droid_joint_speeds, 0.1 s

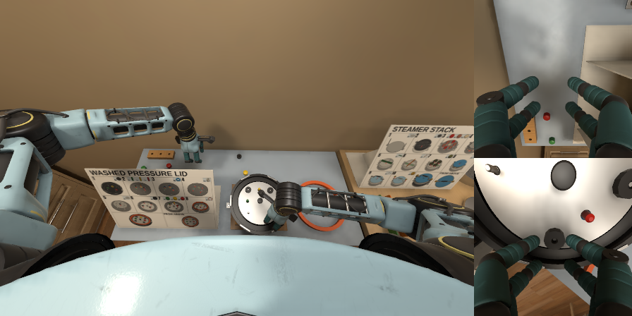R joints 28 51 -82 131 36 -89 120, 224 -151 92, -5 -6 -100, 76 -65 0, 31, tips 18 -23 131, 19 23 131, -19 23 131, -19 -22 131. L joints 81 42 -107 98 79 -69 58, 459 170 156, 0 0 -100, -100 3 0, 34, tips 18 25 131, 19 -25 131, -19 -25 131, -19 25 131. Torso joints 908. Base. Head 0 60. Camera 120 0 730, 49 0 -87, 0 -100 0

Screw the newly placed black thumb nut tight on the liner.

[0.53, 0.01, -0.53, 0.01, -0.02, 0.17, -1.90, 0.72, 0.000, 0.000, 0.000, 0.000, 0.000, 0.000, 0.000, 0.000, 0.000, 0.000, 0.000, 0.000, 0.00, 0.00, 0.00, 0.00, 0.00, 0.00, 0.00, 0.70, 0.000, 0.000, 0.000, 0.000, 0.000, 0.000, 0.000, 0.000, 0.000, 0.000, 0.000, 0.000, 0.002, 0.000, 0.000, 0.00, 0.00, 0.00]
